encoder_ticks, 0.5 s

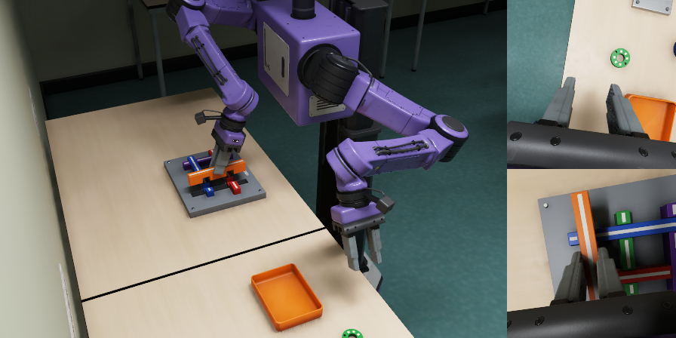R joints 111 -10 67 107 59 78 91, 348 126 85, 37 4 -93, 10 -100 0, 19. L joints 116 147 76 131 7 122 32, 171 631 133, -3 42 -91, 100 7 0, 42. Torso joints 676. Base. Camera 633 1354 936, -25 -79 -57, -95 32 -3
3314,1932,2809,3260,2723,2939,3087,19,3366,3715,2915,3536,2132,3438,2407,42,676,0,0,2048

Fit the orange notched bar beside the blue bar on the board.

3295,1904,2799,3235,2714,2943,3113,0,3367,3715,2915,3536,2132,3438,2407,42,676,0,0,2048
